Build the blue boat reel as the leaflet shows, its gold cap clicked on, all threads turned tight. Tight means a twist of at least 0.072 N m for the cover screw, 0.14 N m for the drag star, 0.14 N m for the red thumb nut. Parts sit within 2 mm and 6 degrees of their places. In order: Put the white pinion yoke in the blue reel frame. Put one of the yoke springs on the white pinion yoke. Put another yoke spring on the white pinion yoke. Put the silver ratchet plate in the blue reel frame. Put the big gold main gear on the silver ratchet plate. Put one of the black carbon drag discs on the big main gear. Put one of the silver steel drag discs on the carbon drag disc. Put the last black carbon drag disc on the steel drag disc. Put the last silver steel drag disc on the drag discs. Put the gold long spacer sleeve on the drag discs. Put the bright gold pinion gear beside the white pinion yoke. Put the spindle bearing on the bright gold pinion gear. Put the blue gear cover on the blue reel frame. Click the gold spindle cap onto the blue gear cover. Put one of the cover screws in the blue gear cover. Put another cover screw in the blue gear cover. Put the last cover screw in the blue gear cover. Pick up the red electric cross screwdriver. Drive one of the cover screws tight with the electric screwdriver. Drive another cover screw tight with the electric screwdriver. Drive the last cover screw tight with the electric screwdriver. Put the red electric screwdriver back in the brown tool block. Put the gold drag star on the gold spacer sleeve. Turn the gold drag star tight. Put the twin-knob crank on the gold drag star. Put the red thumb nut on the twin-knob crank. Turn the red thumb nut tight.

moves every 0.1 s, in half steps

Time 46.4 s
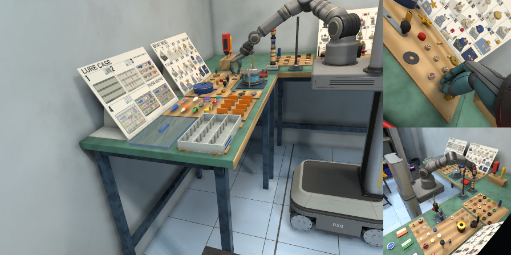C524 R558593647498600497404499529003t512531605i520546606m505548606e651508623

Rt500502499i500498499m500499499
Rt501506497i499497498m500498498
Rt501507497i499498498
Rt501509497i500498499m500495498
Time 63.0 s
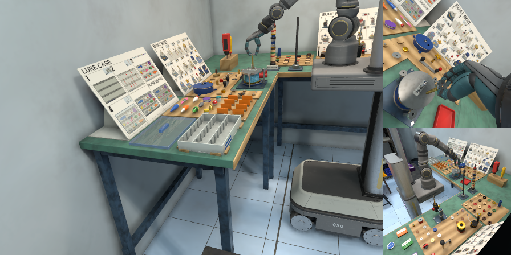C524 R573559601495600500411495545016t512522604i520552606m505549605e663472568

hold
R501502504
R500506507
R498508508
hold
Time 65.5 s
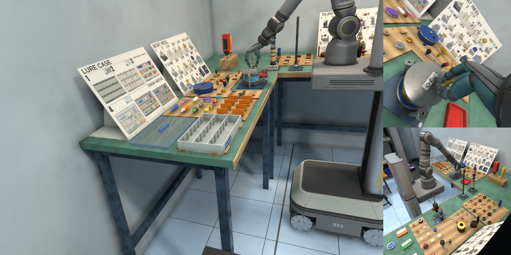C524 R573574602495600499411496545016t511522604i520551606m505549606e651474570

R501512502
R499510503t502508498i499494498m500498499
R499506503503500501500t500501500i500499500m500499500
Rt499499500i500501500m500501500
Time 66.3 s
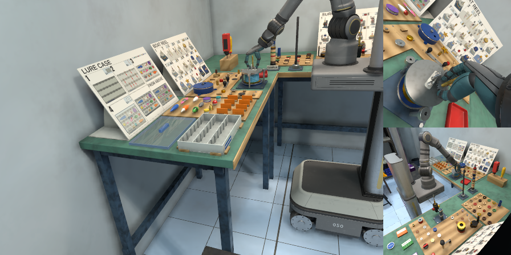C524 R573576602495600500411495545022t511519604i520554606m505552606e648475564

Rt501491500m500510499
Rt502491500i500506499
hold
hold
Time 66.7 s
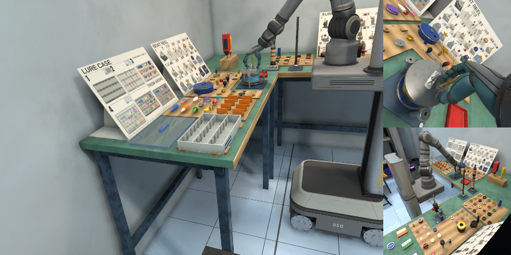C524 R573576602495600500411495545039t513511604i520562605m505562605e648475564

hold
Rt501499500
Rt501500500
Rt501501500
hold
Rt500502500
Rt500503500
hold
Rt500503500
Re503498512
Rt500503500
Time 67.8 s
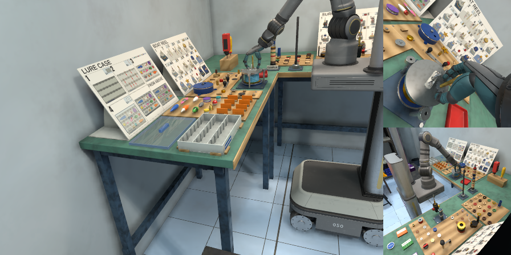C524 R573576602495600500411495544038t513512604i520562605m505562605e648475565

R499500503e509498523
Re506498520
hold
R499488503t500502501
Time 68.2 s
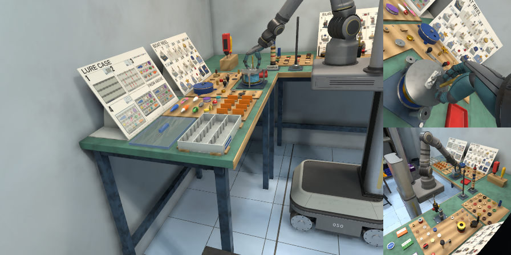C524 R573576602495600500411495545036t513514604i520562605m505562605e649475568

R498464501
R498430504t500501500
R499396503
R501374502t500502499
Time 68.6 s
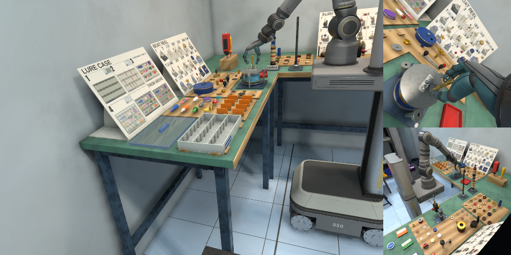C524 R572568602494600501411494545034t513515605i520562605m505562605e656473571

R502364496
R501370494497498499500e570496479
R501386497
R500414500
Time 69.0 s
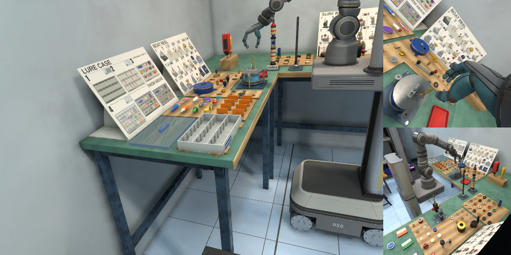C524 R573548602494600500411495545033t513517604i520562605m505562605e668472568

R500448500
hold
hold
hold
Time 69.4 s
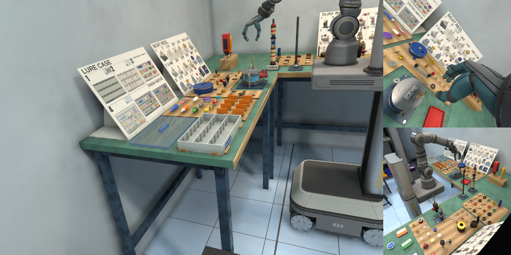C524 R573541602495600500411495545033t513517604i520562605m505562605e671472567

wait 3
R499500503
R498502504
hold
hold
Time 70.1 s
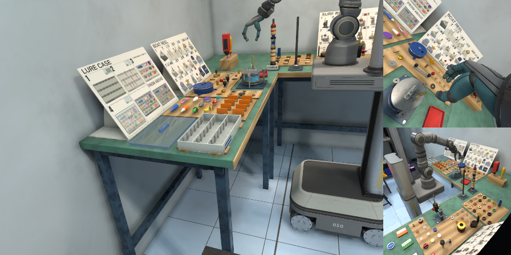C524 R573541602495600500411495545033t513517604i520562605m505562605e671472567

hold
hold
hold
R500498500
hold
hold
R500498500
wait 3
R484516518t499495500i500504500m500504500
R467536540t499490500i500510500m500510500
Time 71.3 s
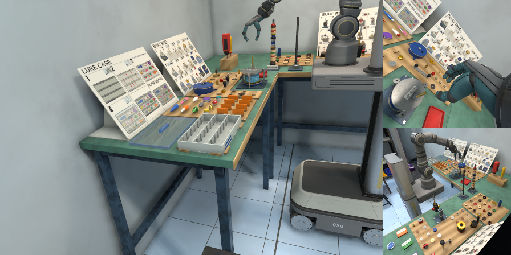C524 R572541602495600500411495545034t513516604i520563605m505563605e670472567

R445558564t500490500i500510500
R432574581499500498500
R424584591
R420588596
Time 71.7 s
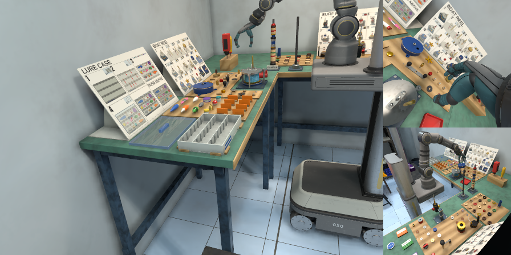C524 R563551612496600499411497545053t513507604i520572605m505572605e655473573

R420588599500500500500e387552579
R418588600e396564585
R418588600498500501500
R418588597498500501500
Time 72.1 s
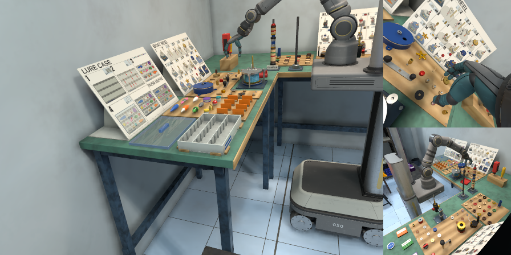C524 R551565628497600499411498545053t513507604i520572605m505572605e638482585

R418588597
R420588596500500500500
R419586594500500500500
R422584592
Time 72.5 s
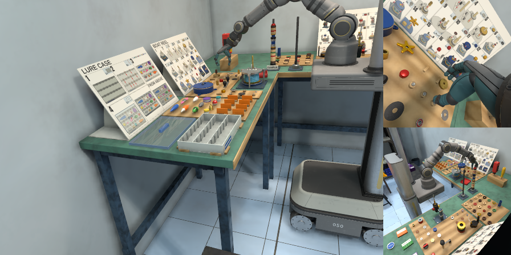C524 R538578642498600498410499544053t513507604i520572605m505572605e625498597

R436578577500500500500
R455568558
R475546534
R487526516
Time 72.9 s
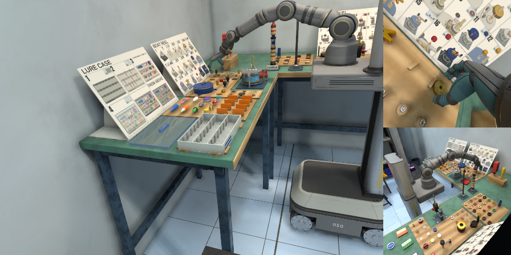C524 R530589653498600497410500544053t513507604i520572605m505572605e618517603

R495510506
hold
hold
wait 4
R502496499
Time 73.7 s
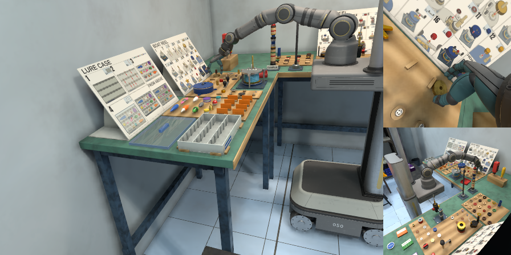C524 R529591653498600498410499544053t513507604i520572605m505572605e618519604

hold
hold
hold
hold
R502512503
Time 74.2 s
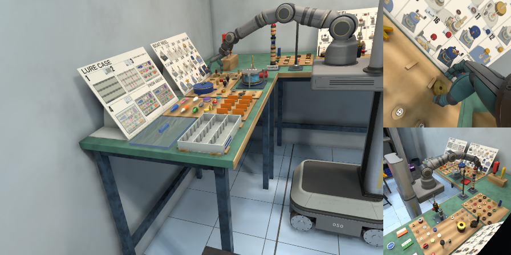C524 R529590653498600498410499544053t513507604i520572605m505572605e618519604

R503522505t500504500i500496500m500497500
R503522505t500507500i500494500m500495500
R502514503
Rt500505500i500495500m500495500
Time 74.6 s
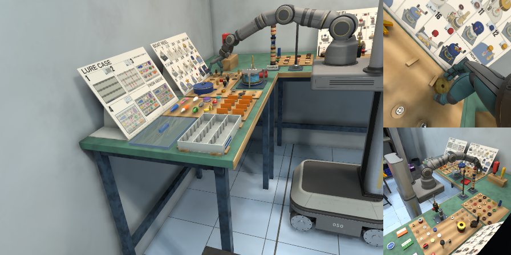C524 R529593654498600498410499544044t513512604i520568605m505568605e618520604

Rt500504500i500495500m500495500
Rt500503500i500495500m500495500
Rt499504500i500495500m500495500
Ri500496500m500495500
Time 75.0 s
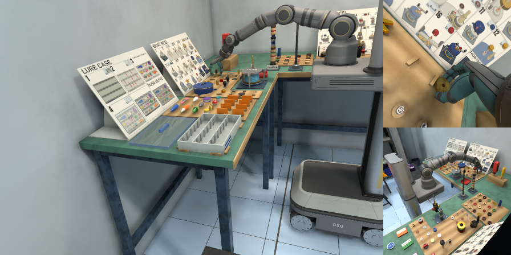C524 R530593654498600498410499544035t513515604i520562605m505563605e618520604

Rt500499500i500501500m500495500
Rt500501500i500499500m500499500
Rt501507499i500497499m500498499
Rt501513498i499494499m500497498
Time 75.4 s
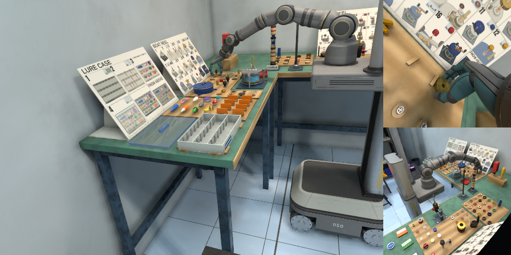C524 R530594654498600498410499544033t513515604i520561605m505561605e618520604

Rt500508499i500497500m500498499
Rt500508499m500497499
Rt500508499i500496500
Rt501510499i499494499m500495499
hold
Rt501511498i499494499m500494499
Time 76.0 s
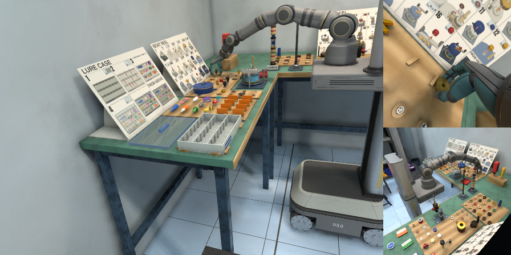C524 R530593654498600498410499544032t513517604i520561605m505561605e618520604

hold
R502494499i499493499
R508472490t501512498
R519446478
R539424454
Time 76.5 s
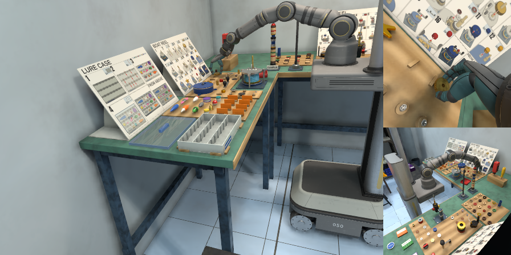C524 R531589652498600498410499544032t513517605i520561606m505561605e618517604

R558412432t501513497m500494498
R571408415497500499500t501514497i499492498
R578406408
R581406406
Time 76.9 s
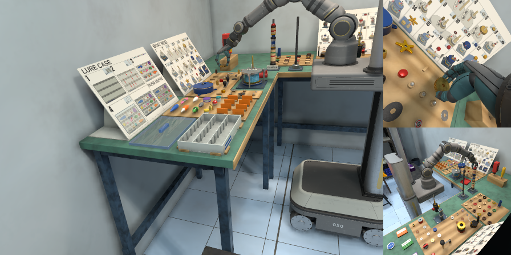C524 R541575640497600498410498544031t513517604i520561605m505560605e627497596

R583406405
R583408402
R585412401498500497500
R587420397
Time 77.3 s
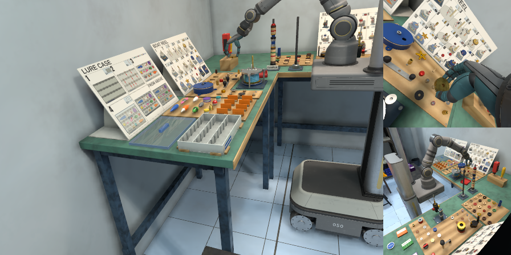C524 R554561624497600497410499544031t513517604i520561605m505560605e640481584

R590432395496500498500
R593454391
R590476395
R576502412
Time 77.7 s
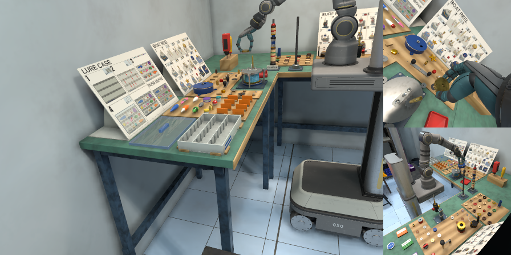C524 R567554608497600496410499545031t513517604i520561605m505560605e656473573

R555520436
R533522463
hold
hold
